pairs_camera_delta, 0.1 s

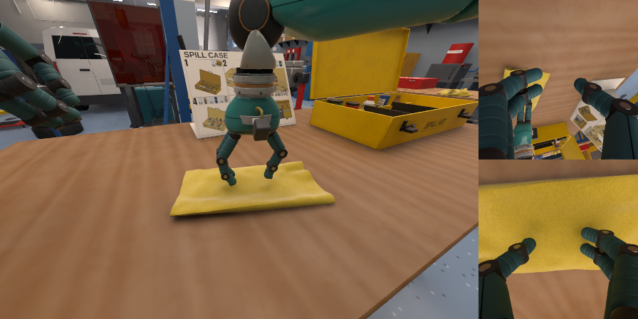R 22 28 318, 0 86 50, -99 7 -11, 57, tips 0 -38 145, 12 37 146, -12 37 147. L -244 -76 220, 20 60 77, -46 -64 62, 40, tips 0 29 146, 12 -28 147, -12 -28 147. Base. Head -8 30. Camera 1065, 0 -87 -50

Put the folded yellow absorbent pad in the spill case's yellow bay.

R: position x=+1 y=+8 z=+5 rotation rx=+0.2 ry=-0.1 rz=+0.0 grip=+1 thumb thumb_x=+0 thumb_y=+0 thumb_z=+0 index index_x=+0 index_y=+1 index_z=+0 middle middle_x=+0 middle_y=+0 middle_z=+0 | L: position x=+0 y=+0 z=+0 grip=+1 thumb thumb_x=+0 thumb_y=+0 thumb_z=+0 index index_x=+0 index_y=+0 index_z=+0 middle middle_x=+0 middle_y=+0 middle_z=+0 | base forward=+0 left=+0 turn_left=+0.0 | head pan=+0.1 tilt=-0.1
